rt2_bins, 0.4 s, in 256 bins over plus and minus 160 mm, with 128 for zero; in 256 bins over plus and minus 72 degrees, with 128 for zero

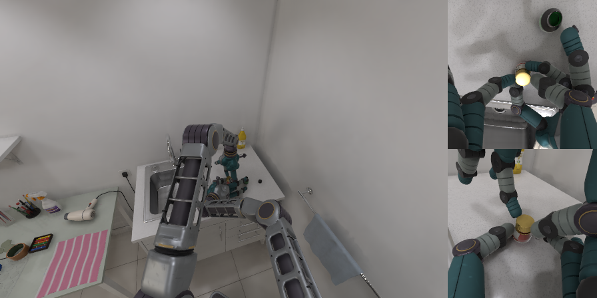R 812 404 26, 94 4 -34, 10 -98 17, 33, tips 0 -32 231, 37 124 232, 0 30 233, -37 129 230. L 819 403 68, 2 3 -100, -62 -79 -4, 32, tips 0 33 231, 37 -156 214, 0 -28 234, -37 -156 214. Camera 54 44 1056, 67 35 -65, 46 -89 0

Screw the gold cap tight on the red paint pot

0 128 128 128 128 128 128 232 128 128 128 128 128 128 128 128 128 128 128 128 128 128 127 128 128 97 236 128 124 127 128 138 136 128 133 126 128 138 136
